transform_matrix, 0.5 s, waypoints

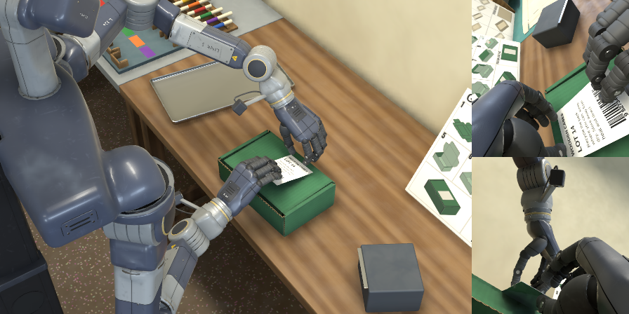R 456 -36 113, 92 12 -37, 37 4 93, 17, tips 15 31 124, 21 63 126, 5 63 126, -13 63 121, -27 66 109. L 555 -25 103, 11 0 -99, -21 98 -2, 30, tips 15 -24 124, 21 -69 125, 4 -69 125, -12 -70 121, -27 -72 109. Base. Camera -173 -942 1259, 37 61 -70, 84 -54 -3
right matrix: -0.125 0.365 0.923 0.456 0.992 0.045 0.117 -0.036 0.001 0.930 -0.368 0.113; gripper: 0.017; thumb: 0.015 0.031 0.124; index: 0.021 0.063 0.126; middle: 0.005 0.063 0.126; ring: -0.013 0.063 0.121; little: -0.027 0.066 0.109
left matrix: -0.971 -0.213 0.106 0.555 -0.213 0.977 0.005 -0.025 -0.105 -0.018 -0.994 0.103; gripper: 0.030; thumb: 0.015 -0.024 0.124; index: 0.021 -0.069 0.125; middle: 0.004 -0.069 0.125; ring: -0.012 -0.070 0.121; little: -0.027 -0.072 0.109
base: 0.000 0.000 0.000

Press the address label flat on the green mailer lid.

right matrix: -0.125 0.365 0.923 0.456 0.992 0.045 0.117 -0.036 0.001 0.930 -0.368 0.105; gripper: 0.018; thumb: 0.015 0.030 0.124; middle: 0.005 0.062 0.125; ring: -0.013 0.064 0.122; little: -0.028 0.066 0.109
left matrix: -0.975 -0.213 0.068 0.539 -0.215 0.976 -0.016 -0.031 -0.063 -0.030 -0.998 0.103; index: 0.021 -0.069 0.126; middle: 0.004 -0.070 0.125
